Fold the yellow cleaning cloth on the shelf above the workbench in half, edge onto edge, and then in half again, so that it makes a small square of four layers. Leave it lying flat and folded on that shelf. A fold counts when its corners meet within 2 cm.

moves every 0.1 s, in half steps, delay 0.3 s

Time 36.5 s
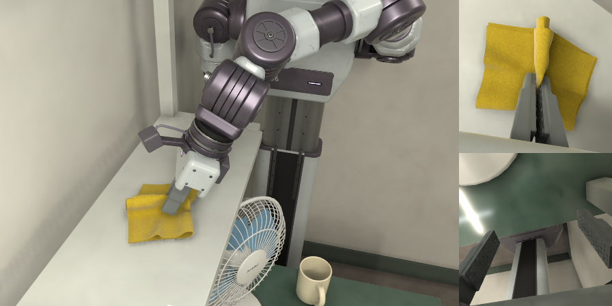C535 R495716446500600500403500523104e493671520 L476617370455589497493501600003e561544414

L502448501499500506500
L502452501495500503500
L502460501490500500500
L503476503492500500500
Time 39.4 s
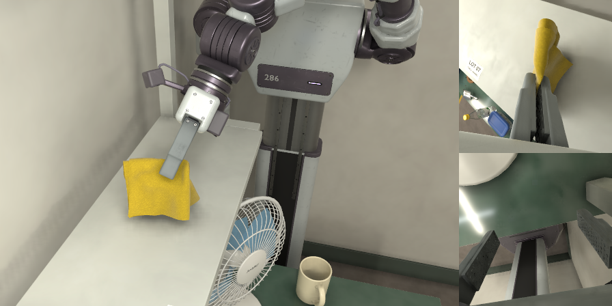C535 R495716446500600500403500523104e493671520 L477603368461572443493560580003e560527427

L504494501463496493500e465520507
L503494505466498494500e464522505
L502500526480498495500e475524498
L502508549499496496500e484524492
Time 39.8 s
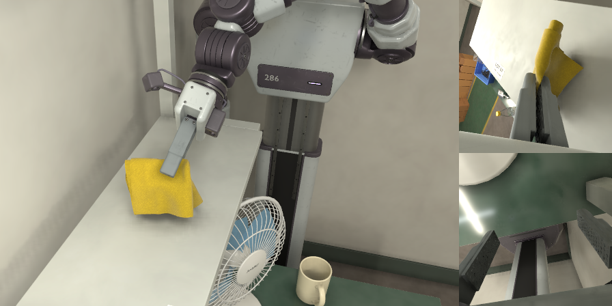C535 R495716446500600500403500523104e493671520 L477602367466556424495579561003e553530429

L501518564512494499500e485518498
L498522568516496500500
L497528571518498500500
L498528566520498499500
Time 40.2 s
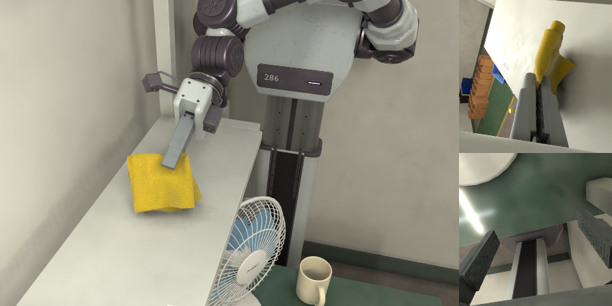C535 R495716446500600500403500523104e493671520 L477604376469553421496582557003e550534428

L498530558520500499500
L498532550519500502500
L500532541519500502500e498502499
L502528534519500502500e501500498
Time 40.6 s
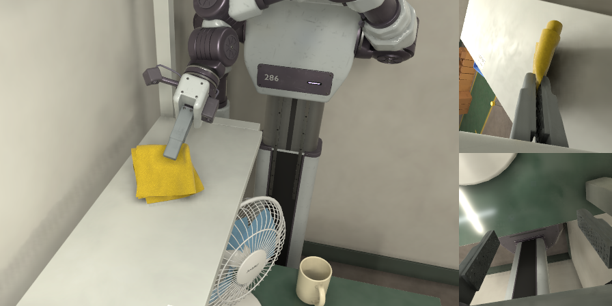C535 R495716446500600500403500523104e493671520 L476610389470564429496573568003e547534430

L501514520
L502504510
L503498503502500500500
hold
